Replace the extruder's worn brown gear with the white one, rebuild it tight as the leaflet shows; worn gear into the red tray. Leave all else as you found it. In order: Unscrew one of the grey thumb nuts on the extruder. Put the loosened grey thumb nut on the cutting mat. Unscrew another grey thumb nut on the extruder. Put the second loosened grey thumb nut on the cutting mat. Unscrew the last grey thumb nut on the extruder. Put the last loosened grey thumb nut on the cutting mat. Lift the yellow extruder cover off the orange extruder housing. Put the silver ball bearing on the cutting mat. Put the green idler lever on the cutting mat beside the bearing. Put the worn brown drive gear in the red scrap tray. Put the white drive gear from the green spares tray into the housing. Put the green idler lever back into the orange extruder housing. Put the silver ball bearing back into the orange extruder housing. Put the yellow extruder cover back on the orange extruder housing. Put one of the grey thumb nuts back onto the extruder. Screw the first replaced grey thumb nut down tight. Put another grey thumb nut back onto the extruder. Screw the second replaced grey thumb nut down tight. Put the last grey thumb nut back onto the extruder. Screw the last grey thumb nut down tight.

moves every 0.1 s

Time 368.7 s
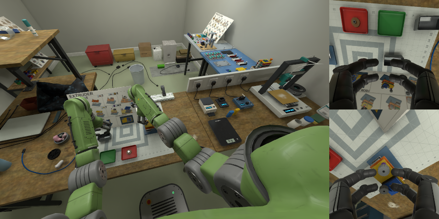C551 R467670361512599494542500591027t518479630i518521630m482521630r482479630e506606303 L401662334504600501404504473022t518519631i518481631m482481631r482519631e430621265

Rt500505500i500495500m500495500r500504500
Ri500495500m500495500r500504500
R501499499500501500500t500498500i500500501m500499500r500500501
Rt500500499i500498499m500497499r500503499
R501500498500503500500t500501499i500496498m500497498r500504498
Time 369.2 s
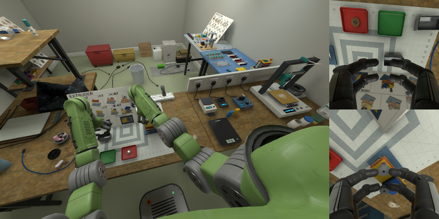C551 R467670361512599494543500590020t518482630i518517631m482516630r482483630e506606303 L401662334504600501404504473022t518519631i518481631m482481631r482519631e430621265

R501500498500508500500t500504499i500494498m500495498r500505498
R500499496500519500500i500494498m500495498r500504498e499494503 Le499501502
R498499494500538500500t500504499i500493498m500496499r500504499
R495500493500554500500t500506498i500491497m500496499r500504499
R494500494500561500500i500490495m500496498r500505498
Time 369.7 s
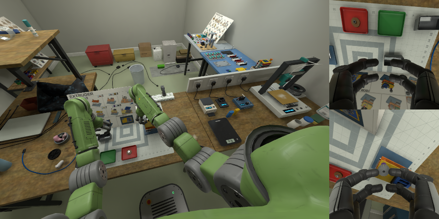C551 R465671360508599489582500557018t518483631i518517631m482510628r482490628e506607304 L401663334504600501404504473022t518519631i518481631m482481631r482519631e430622265

R493500496500562500500t500507497i500489495m500496499
R493501498500562500500i500488494m500496498r500504498
R493500500500561500500i500489495m500499500r500501500
R493500501499561500500t501505498i500491496m500501501r500499501
R494501503499562501500t501504498i500493497m500503502r500497502
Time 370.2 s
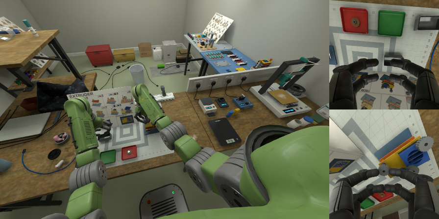C551 R461670359494599488587500451018t518483631i518517631m482507627r482493627e509615303 L401663334504600501404504473022t518519631i518481631m482481631r482519631e430622265

R495501505500562501500t500503499m500504502r500496502
R497501506500562500500t500502499i500495498
R498501507500561500500m500503501r500497501
R500501507500562501500t500502499i500496498r500498501
R502500507500562501500i500495498
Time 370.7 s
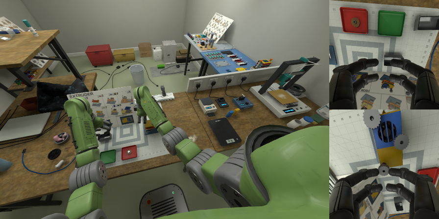C551 R458671364486599501494500400018t518483631i518517631m482511629r482488629e511623300 L401663334504600501404504473022t518519631i518481631m482481631r482519631e429622266

R504501507500562500500t500504498i500493497m500498499r500502499
R506501506500561500500t500505498i500491496m500496498r500505498
R507500505500562500500t500506497i500489495m500494497r500506497
R508500504500562500500m500496498r500504498
R509500502501561500500i500491496m500499500r500501500
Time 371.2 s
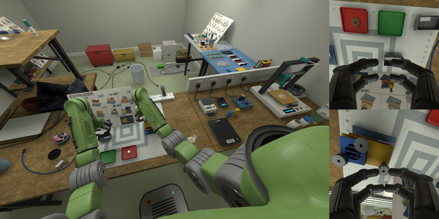C551 R461671367495599513408500462018t518483631i518516631m482507627r482493627e510626298 L401663334504600501404504473022t518519631i518481631m482481631r482519631e430622265

R510500500501561500500t500505498i500492497m500501501r500498501
R510501498501562500500t500504498i500493497m500503501r500497501
R510501496500562500500t500503499i500494498m500503502r500497502
R509501495500562500500t500502499i500495498m500504502r500497502
R507501493500561500500i500496498r500497501
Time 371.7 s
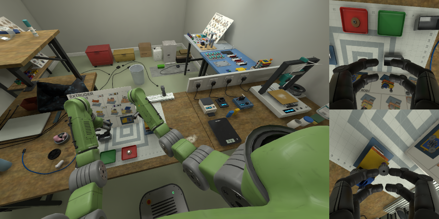C551 R466671367510599511425500566018t518483631i518517631m482510629r482490629e507625300 L401663334504600501404504473022t518519631i518481631m482481631r482519631e430622265

R506501492500561499500
R504501491500561499500i500495498r500499500
R503500491500553499500t500504499i500493497m500498499r500503499
R502500494500530500500t500506498i500490496m500494497r500506497
Rt500507497i500488494m500493496r500507496
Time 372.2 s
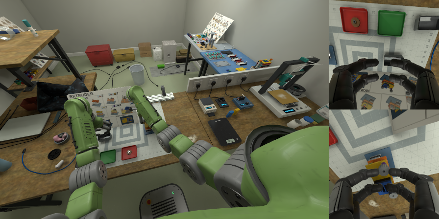C551 R467671363515599499508500600018t518483630i518517631m482510629r482490629e505622303 L401663334504600501404504473022t518519631i518481631m482481631r482519631e430622265

Ri500488495m500495497r500504498
Rt500506498i500490496m500499500r500501500
R502500499500497500500t500503498i500494497
R502501500500491500500t500501500i500499500
R501501502500479500500t500499500i500501500m500501500r500499500
